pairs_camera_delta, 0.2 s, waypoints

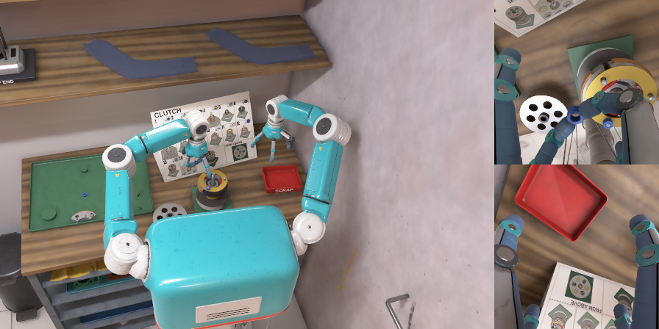R 94 -73 1880, -9 65 75, -100 -5 -8, 126, tips 0 -73 123, 72 0 123, 0 72 123, -72 0 123. L -190 -2 1770, -9 65 75, 72 -48 50, 11, tips 0 13 111, 75 0 122, 0 -12 111, -75 0 122. Base. Camera 1555, 9 -65 -75

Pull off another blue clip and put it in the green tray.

R: position x=+0 y=+0 z=+0 index index_x=+0 index_y=+0 index_z=+0 ring ring_x=+0 ring_y=+0 ring_z=+0 | L: position x=-51 y=+4 z=-10 rotation rx=+0.7 ry=-5.5 rz=-6.4 grip=-11 thumb thumb_x=+0 thumb_y=-5 thumb_z=-3 index index_x=+0 index_y=+0 index_z=+0 middle middle_x=+0 middle_y=+7 middle_z=-5 ring ring_x=+0 ring_y=+0 ring_z=+0 | base forward=+0 left=+0 turn_left=+0.0
